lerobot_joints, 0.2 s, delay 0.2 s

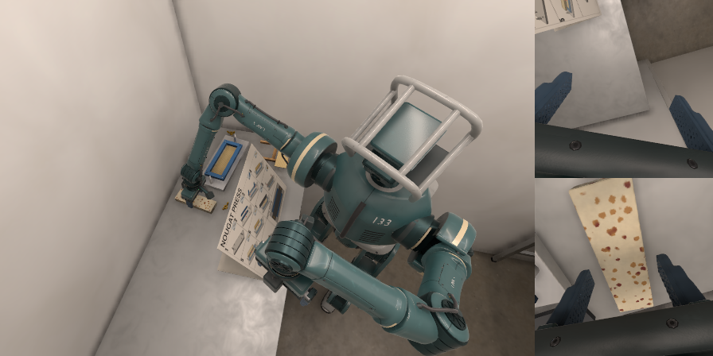R joints -28 123 -28 102 -72 30 -103, 322 -566 48, 6 -16 -99, 94 35 0, 71. L joints 122 2 -77 64 -65 115 -109, 415 -28 455, 0 0 -100, 0 100 0, 110. Torso joints 447. Base. Camera 549 47 1073, -41 -37 -83, -67 74 0
{"right_j1.pos": -27.5, "right_j2.pos": 123.4, "right_j3.pos": -27.7, "right_j4.pos": 102.2, "right_j5.pos": -71.9, "right_j6.pos": 29.6, "right_j7.pos": -102.9, "right_grip.pos": 64, "left_j1.pos": 121.7, "left_j2.pos": 2.1, "left_j3.pos": -76.8, "left_j4.pos": 64.2, "left_j5.pos": -65.3, "left_j6.pos": 114.8, "left_j7.pos": -108.7, "left_grip.pos": 100, "t1.pos": 447.4, "forward.pos": 0.0, "left.pos": 0.0, "turn_left.pos": 0.0}

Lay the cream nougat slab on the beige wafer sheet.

{"right_j1.pos": -32.2, "right_j2.pos": 121.4, "right_j3.pos": -24.8, "right_j4.pos": 100.0, "right_j5.pos": -73.9, "right_j6.pos": 28.4, "right_j7.pos": -101.7, "right_grip.pos": 62, "left_j1.pos": 121.7, "left_j2.pos": 2.1, "left_j3.pos": -76.8, "left_j4.pos": 64.2, "left_j5.pos": -65.3, "left_j6.pos": 114.8, "left_j7.pos": -108.7, "left_grip.pos": 100, "t1.pos": 447.5, "forward.pos": -0.1, "left.pos": 0.2, "turn_left.pos": 0.0}
